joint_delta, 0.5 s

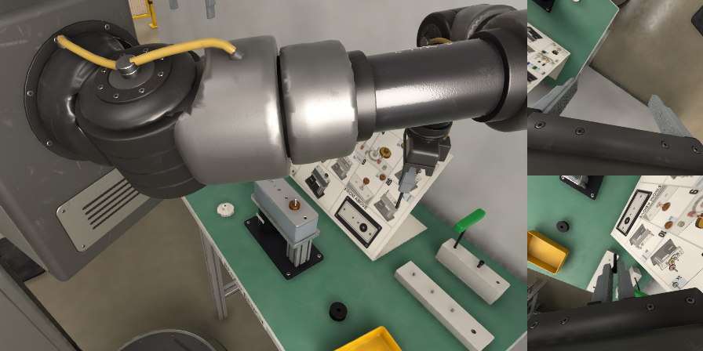R joints 106 57 -121 106 -71 4 -149, 473 -425 1071, 0 1 -100, 96 30 0, 9. L joints 117 18 -110 81 -84 27 150, 582 188 1257, 0 0 -100, 0 100 0, 110. Torso joints 896. Base. Camera -92 -473 1554, 61 41 -68, 55 -83 0

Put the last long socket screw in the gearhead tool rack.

R486548485288497548460498 L498501500502501498502500 T502 B500500500
